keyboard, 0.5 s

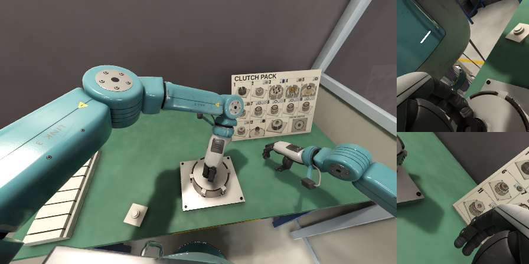R 283 478 283, -5 99 11, -43 -12 89, 40, tips 15 19 124, 23 74 125, 7 74 125. L 43 447 236, 0 100 0, 27 0 96, 36, tips 14 -20 125, 24 -70 126, 6 -72 126. Base. Camera 545, 0 74 68, 100 0 0

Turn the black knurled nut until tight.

R> x1 L> d1 q58 z4 thumb 1 0 0 index 0 -2 0
